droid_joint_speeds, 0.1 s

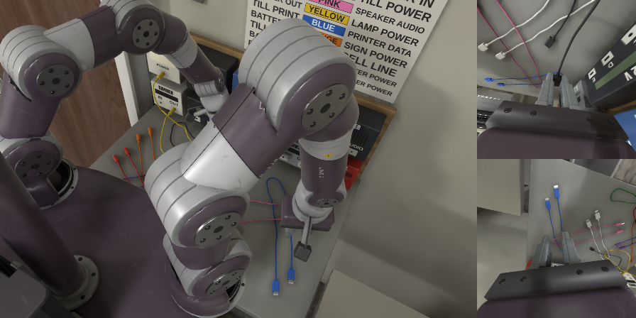R joints 31 -4 34 134 29 14 -84, 269 -283 209, 13 6 -99, -42 91 0, 24. L joints -19 32 40 77 -135 -27 78, 465 -32 128, 6 -37 -93, 99 15 0, 16. Torso joints 777. Base. Camera -130 -312 896, 57 26 -78, 48 -87 6

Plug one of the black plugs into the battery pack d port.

[0.00, 0.00, 0.00, 0.00, 0.00, 0.00, 0.00, 0.74, -0.06, -0.22, -0.09, 0.43, 0.26, 0.53, 0.90, 1.00, 0.000, 0.000, 0.000, 0.00]
